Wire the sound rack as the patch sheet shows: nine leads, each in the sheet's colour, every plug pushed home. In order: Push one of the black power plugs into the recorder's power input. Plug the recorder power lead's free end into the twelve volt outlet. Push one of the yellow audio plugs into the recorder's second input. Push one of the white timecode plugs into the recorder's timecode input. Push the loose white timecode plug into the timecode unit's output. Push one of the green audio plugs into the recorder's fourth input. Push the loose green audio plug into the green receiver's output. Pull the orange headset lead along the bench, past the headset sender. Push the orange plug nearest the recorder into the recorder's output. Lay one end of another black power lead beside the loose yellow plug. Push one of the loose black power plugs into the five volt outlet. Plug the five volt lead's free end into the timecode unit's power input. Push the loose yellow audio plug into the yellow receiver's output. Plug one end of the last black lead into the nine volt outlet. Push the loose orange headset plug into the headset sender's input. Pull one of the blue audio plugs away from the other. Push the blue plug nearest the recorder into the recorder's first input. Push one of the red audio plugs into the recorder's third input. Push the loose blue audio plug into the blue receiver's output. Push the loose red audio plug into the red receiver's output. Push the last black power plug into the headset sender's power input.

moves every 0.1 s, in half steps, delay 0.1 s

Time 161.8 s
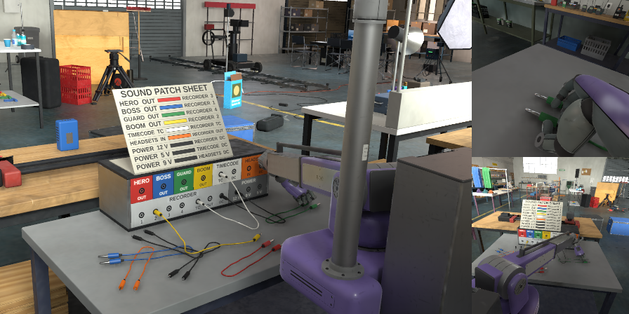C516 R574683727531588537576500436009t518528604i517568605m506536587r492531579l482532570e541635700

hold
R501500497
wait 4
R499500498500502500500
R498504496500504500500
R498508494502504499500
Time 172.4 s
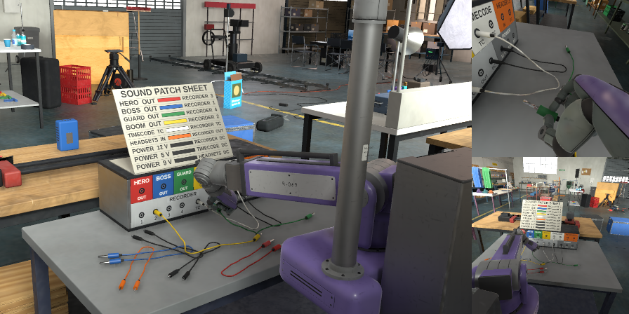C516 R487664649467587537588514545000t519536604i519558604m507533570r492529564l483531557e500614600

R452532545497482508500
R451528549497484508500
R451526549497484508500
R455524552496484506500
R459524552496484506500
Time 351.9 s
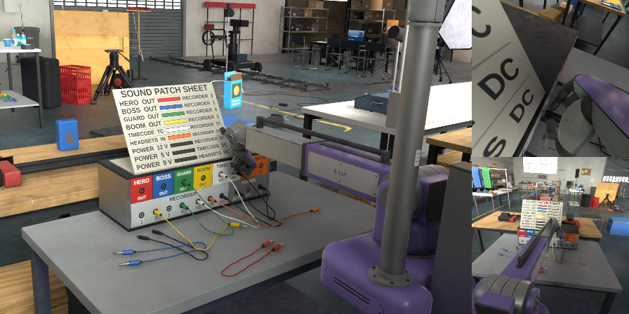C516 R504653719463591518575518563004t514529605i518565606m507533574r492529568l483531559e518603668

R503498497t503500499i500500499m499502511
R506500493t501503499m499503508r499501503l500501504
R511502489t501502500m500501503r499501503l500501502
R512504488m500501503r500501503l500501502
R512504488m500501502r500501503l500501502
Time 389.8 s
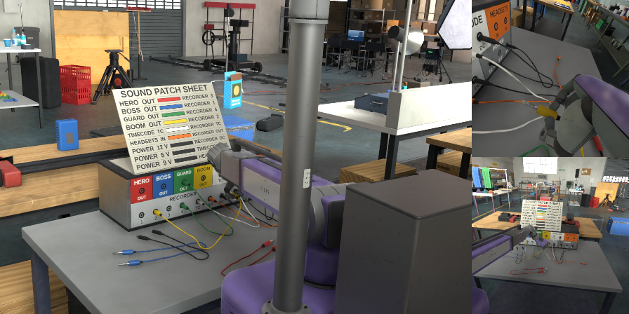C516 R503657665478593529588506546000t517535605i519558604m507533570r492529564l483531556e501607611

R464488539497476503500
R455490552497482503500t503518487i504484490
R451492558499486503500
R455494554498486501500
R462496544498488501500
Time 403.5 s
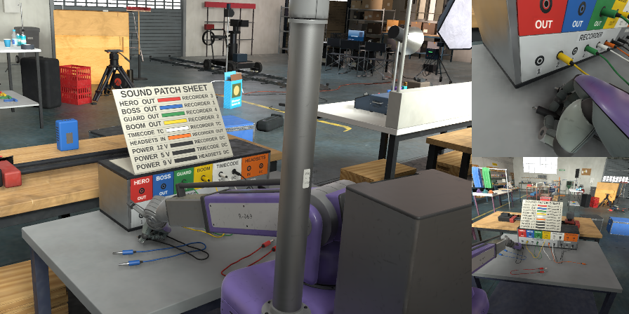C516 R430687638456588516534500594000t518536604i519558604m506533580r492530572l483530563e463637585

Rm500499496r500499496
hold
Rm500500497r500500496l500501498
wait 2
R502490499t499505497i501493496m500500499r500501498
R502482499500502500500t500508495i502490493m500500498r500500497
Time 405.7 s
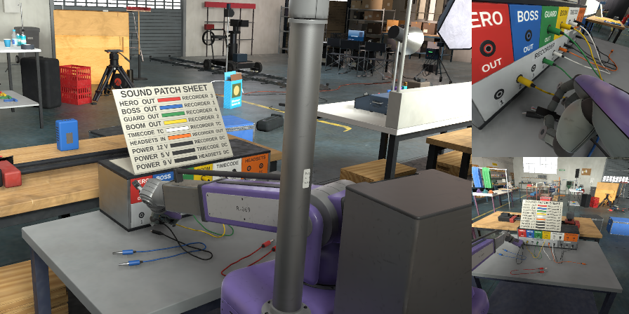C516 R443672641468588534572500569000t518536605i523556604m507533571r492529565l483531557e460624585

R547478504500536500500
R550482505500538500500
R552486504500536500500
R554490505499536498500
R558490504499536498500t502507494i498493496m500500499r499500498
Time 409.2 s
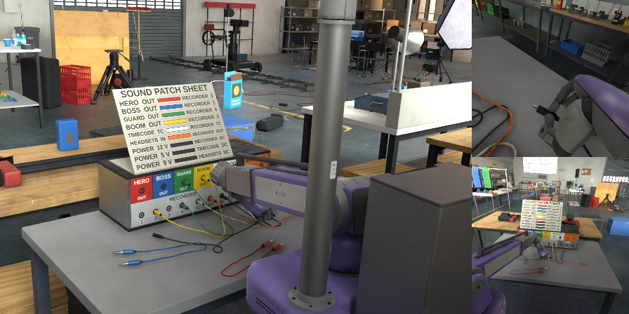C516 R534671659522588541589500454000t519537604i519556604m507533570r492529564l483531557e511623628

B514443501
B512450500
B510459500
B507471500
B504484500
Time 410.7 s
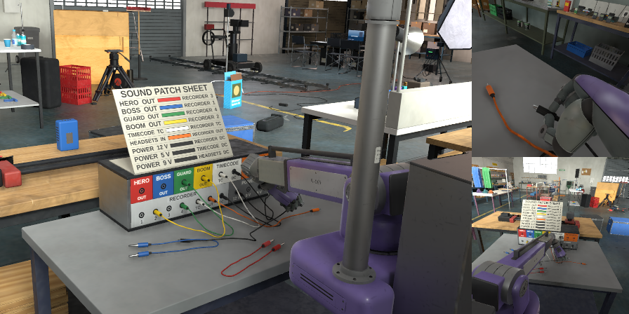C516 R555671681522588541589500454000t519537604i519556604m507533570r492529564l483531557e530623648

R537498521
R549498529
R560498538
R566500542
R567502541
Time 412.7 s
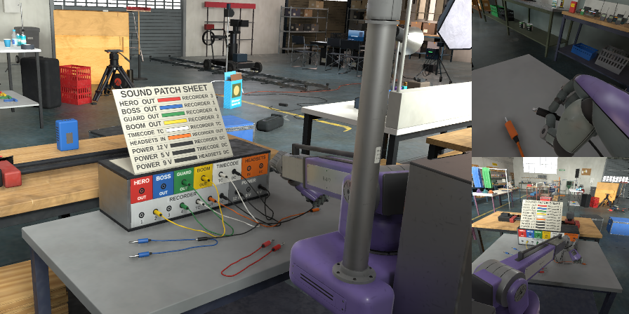C516 R581672696522588542588500453000t517538603i519557604m507532571r492529565l483531558e551625662

R537514500500514500500m500501504r499500502l500500504
R550516500501518502500i500498499m500501503r499500502l500500504
R560520503501520502500t500502500i501497499m500500503
R570522505498524501500i500497499m500500502r500500501
R572524506498524501500i500497499
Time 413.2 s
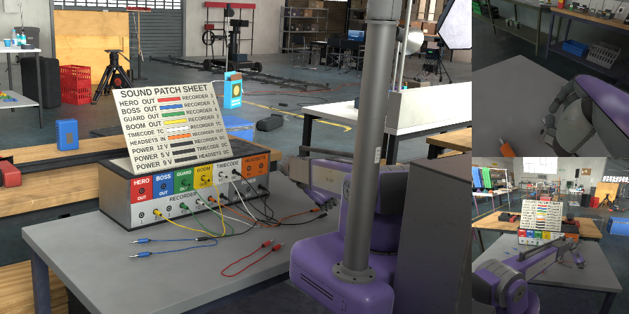C516 R593677697527588538581501441000t518537602i520555603m507533577r491529569l482531562e561629668

R480492498502492499500t499501502m500503509r500502508l500502509
Rt499504502
Rt499504501
Rt500504500
hold
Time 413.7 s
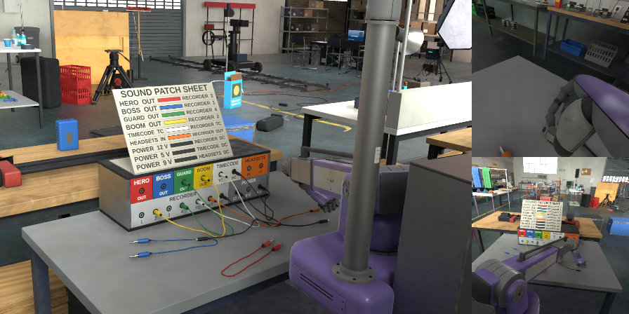C516 R592676697527588539582500442000t517541605i520553603m507536586r491532578l482532570e559628666

R501498497500502500500t500497499i499504501
R499500494500506500500t500494499i499507501
R496504491498510501500t500491501i499510502
R492508486498514501500t500489500i498511501
R488510481500520500500t501491501i499508501
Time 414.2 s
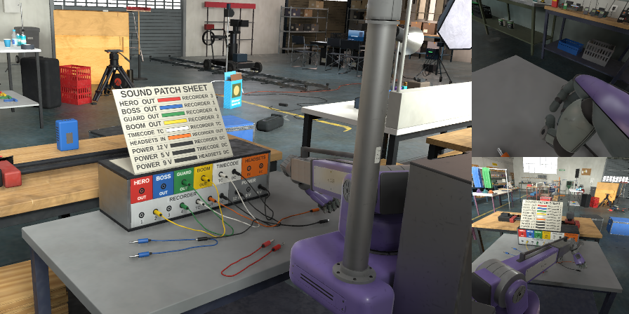C516 R592677696529588537579500438000t517534605i519562605m507536586r491532578l482532570e558629667

R486512478500528500500t500495500
R484514477500532500500t500498500
R483516475498534501500
R483516475498532501500
R486514478498528501500
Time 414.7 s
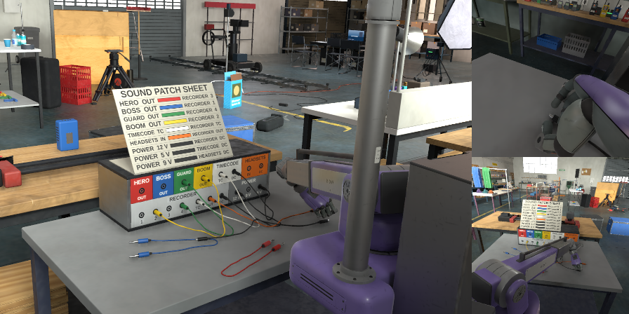C516 R588681689537588529561500421009t517527604i518568605m507536586r491532578l482532570e555633671

R490510482500522500500
R495506489499516503500
R499502492
R500500496498504501500
hold
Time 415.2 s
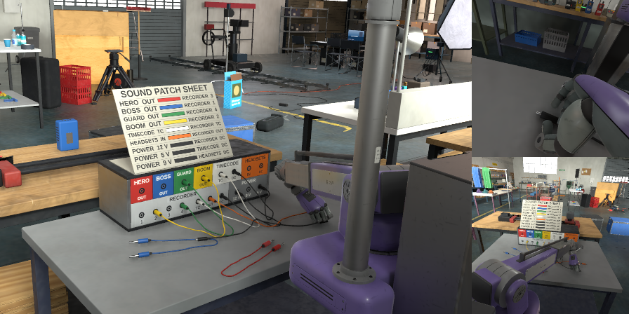C516 R586683686540589522549500413009t517527604i518568605m507536586r491532578l482532570e555634673

hold
R502498499
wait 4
R499500498502498499500
R498500494502494499500
R496502491502492499500
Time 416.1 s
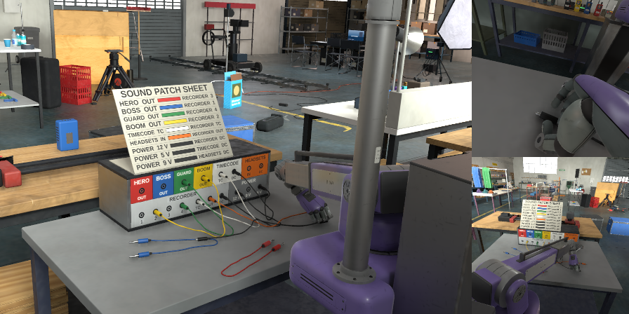C516 R586683686541589523549500413009t517527604i518568605m507536586r491532578l482532570e554634673

R496506491502492499500
R498508494502494499500
R499508498
R500508500
R501508502
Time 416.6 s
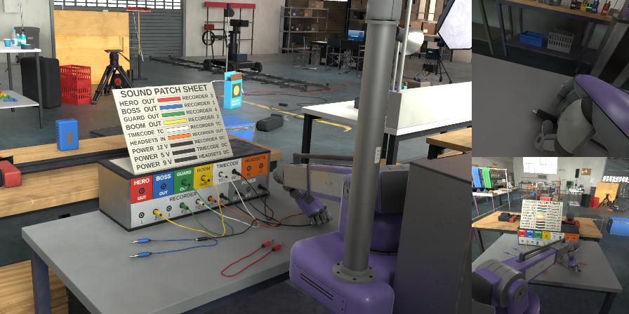C516 R585685685540588525553500415009t517527604i518568605m507536586r491532578l482532570e553636670

R501506502
R502504499
R502504499
R502506499
hold
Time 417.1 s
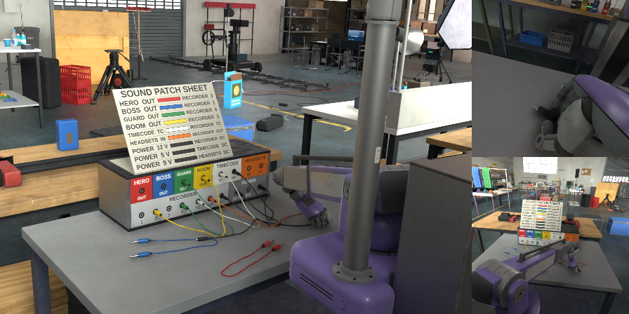C516 R585687685540588525553500415009t517527604i518568605m507536586r491532578l482532570e553638670

R502498499
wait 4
Ri499500501
Rt500502500i500499501
Rt500505500i500496500
Ri501495500
Rt500504500i501495499
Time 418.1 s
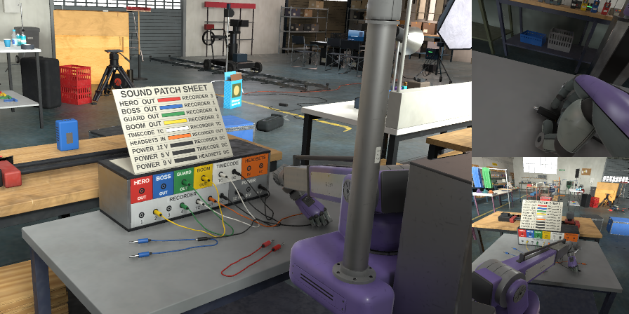C516 R585687685540588525553500415005t517530604i518565605m507536586r491532578l482532570e553637670

Ri501495499
Ri501495499
Rt500502500i500495499
Rt500503500i500495499
Rt500502500i500499500
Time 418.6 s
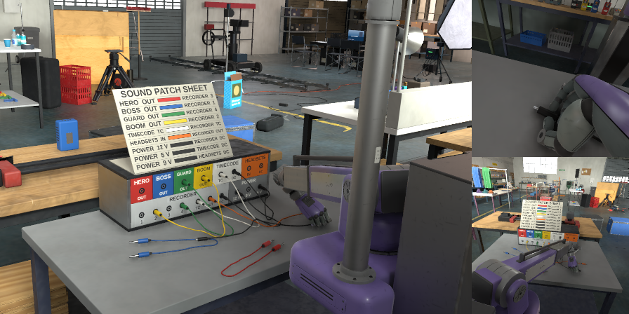C516 R585687685540588525553500415000t517534605i519558604m507536586r491532578l482532570e553637670

R501500497t500502498i500498498m500500499r500499498l500500499
Rt501503497i501497497m500498496r500499496l501499496
hold
R500500500t500503498i501495498m500498496r500499496l502499496
Rm500498496r500499496l501500496
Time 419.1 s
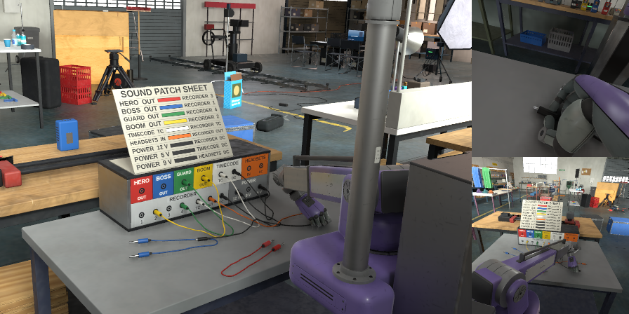C516 R585687685540588525553500415000t518536603i519558603m507534583r492531575l482531567e553638670

R500500500m500498496r500499496l501500496
R502502499m500499496r500499496l501499496
Rm500499496r500499496l501500497
Rm500499496r500499496l500500497
R500500500
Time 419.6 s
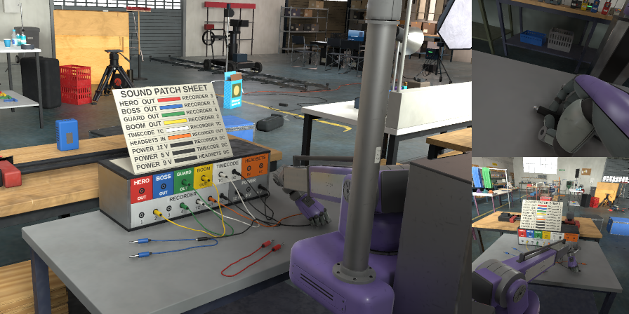C516 R585687685540588526553500415000t518536604i519558604m507532577r492529569l483531560e553638670

Rm500500497r500500497
hold
hold
R502492499t499503498i501494496m500501499r500501498
R504484500t500506497i502491495r500500497
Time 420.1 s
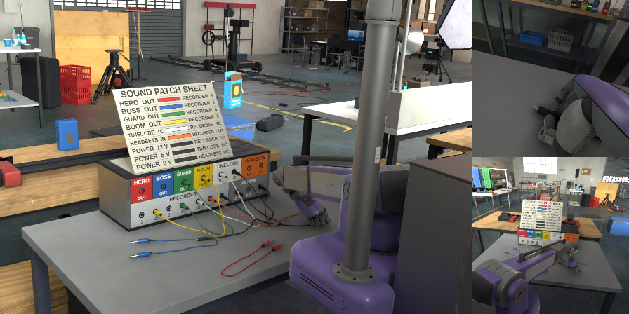C516 R585687685540588525553500415000t518536604i519558604m507532573r492529567l483531559e553637670

R510476502t500507496i502490494m500500498l501500500
R518474506t500508495m500500498r500500497l501500499
R531480511t500509495m500500498
R545486518
R560486522
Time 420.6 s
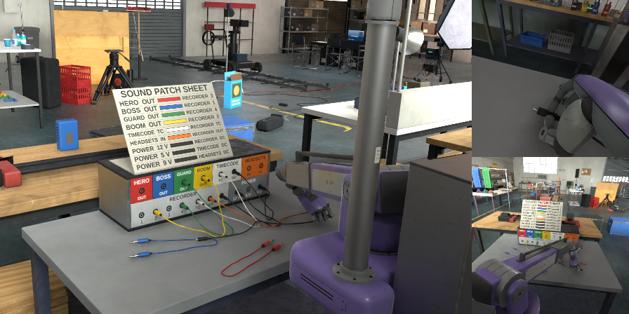C516 R590682687540588525553500415000t517536605i521556603m507533571r492529565l483531557e558633672

R572484526500498500500
R578486530
R580488535
R580492535t501509494m500500499
R580496535
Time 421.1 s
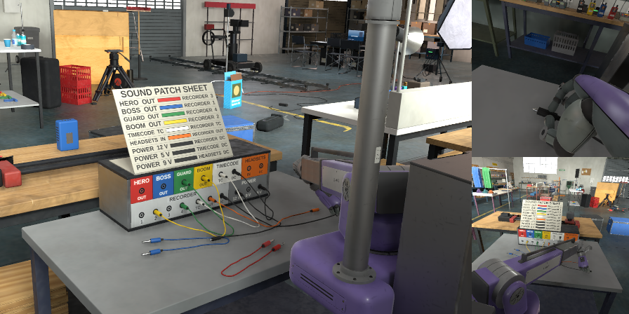C516 R608679695539588525554500416000t517537605i521556603m507533571r492529564l483531557e575631680

R577498532
R574498531t501507495i500493496
R564498527t501508494i500492495
R552500521t501507495i500493496
R539500514
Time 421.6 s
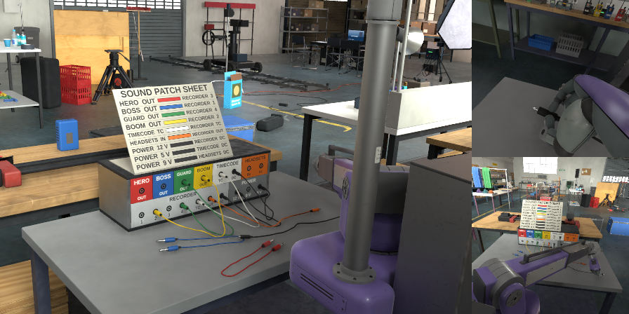C516 R626679703539588525554500416000t517537605i519556603m507533570r492529564l483531557e589631687

R527498508t501505496i501495498
R513498505t501504497i501496498m500500501
R504498500l501500501
Rm500500502l501500502
hold
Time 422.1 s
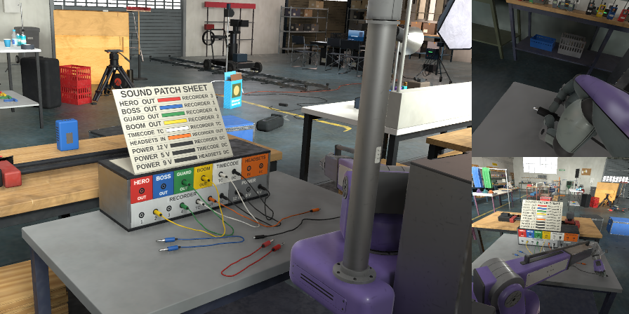C516 R631679705539588526554500416000t518537605i519556604m507533571r492529565l483531557e593631688

Rt500504496
Ri500495497l500500501
Rt500505496m500500499
R497498499i501495497l501500500
Rl501500500
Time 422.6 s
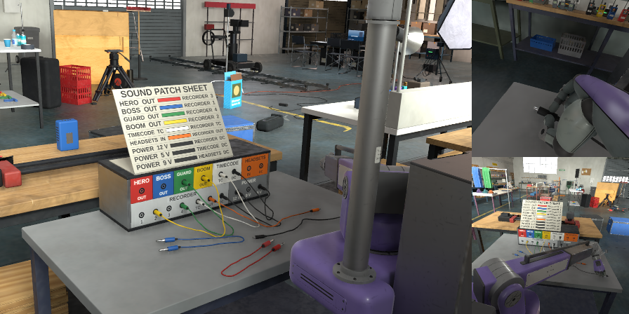C516 R631679704540588526554500416000t518537604i519556604m507533571r492529565l483531558e592631688

Rm500500499
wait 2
R493498499500496500500
R486498497500494500500
R475496498500488500500
R464496498500484500500
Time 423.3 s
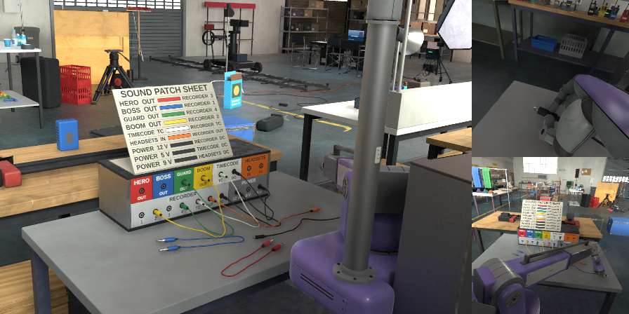C516 R629679705539588527556500417000t518537604i519556604m507533570r492529564l483531557e589631687

R451494497500478500500
R438492498500474500500
R432488499500470500500
R428488498500468500500
R428490498500468500500
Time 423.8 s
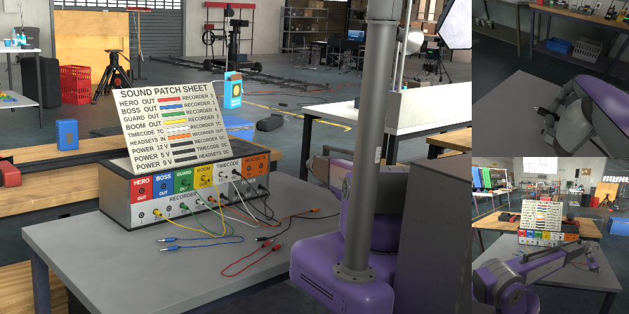C516 R614678705532588534573500431000t518537604i519556604m507533570r492529564l483531557e576629678

R426490499500468500500
R429492502501466502500
R434494502501466502500
R440496506500468500500
R441496510500468500500t500506495i501494497
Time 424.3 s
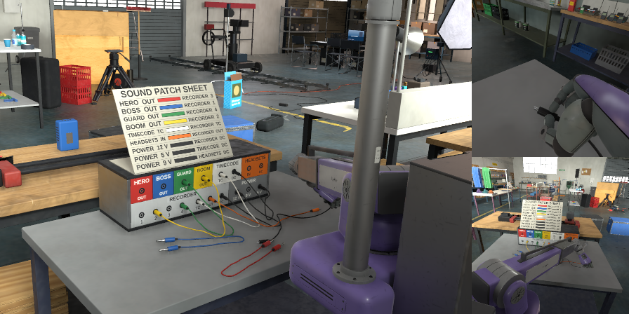C516 R596676706521588542589500455000t518537604i519556604m507533570r492529564l483531557e562628669

R441494510500468500500
R440494508501468502500t500504496i501495498
R444494511501468502500i501496498
R445496515501466502500m500500501l500500501
R447500518500466500500i501495497
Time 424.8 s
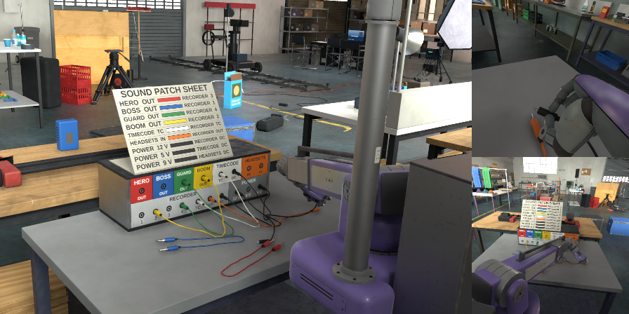C516 R580675709509588546598500482000t518537604i519557604m507533570r492529564l483531557e554627663

R447504518500468500500t500505496i501494497
R448506522501468502500
R451508523501468502500t500507495i501493496m500500499l501500500
R453510527501466502500i501492496
R454512530500466500500t501508494i502491495
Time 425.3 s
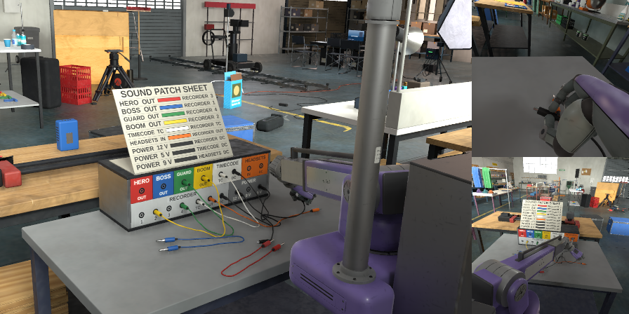C516 R567677714496589546600500510000t518537604i519557604m507533571r492529564l483531557e548629662

R459512531503468501500t501509494
R464510528503472501500
R471508523501476502500t501510493i499491494
R474506522500480500500t500506498i499494496
R502498499500500500500
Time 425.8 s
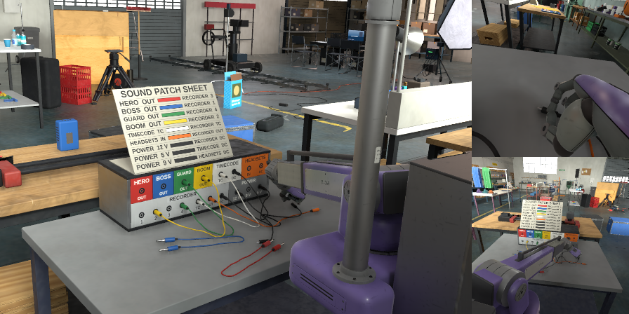C516 R556680722484589544594500534000t518542601i522551601m507533570r492529564l483531557e547632664

R512494488t501506498
hold
Rt502507496i501493495
Rt501507496
hold
